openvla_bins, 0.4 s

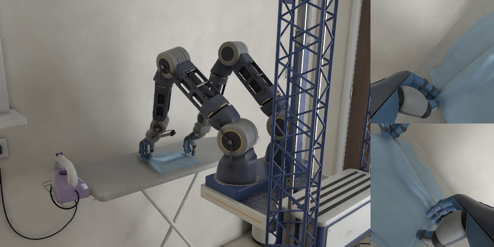R 24 142 1742, 1 97 26, -66 -19 73, 26, tips 12 20 105, 17 59 105, 3 59 105, -10 60 102. L -172 158 1668, 1 97 25, 68 18 -71, 0, tips 13 -36 102, 17 -48 104, 3 -46 105, -10 -44 102. Camera 1498, 0 -97 -25

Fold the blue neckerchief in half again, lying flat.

131 150 122 128 128 128 83 128 128 128 128 128 128 128 128 128 128 128 128 128 128 128 128 128 128 0 128 128 128 128 128 128 128 128 128 128 128 128
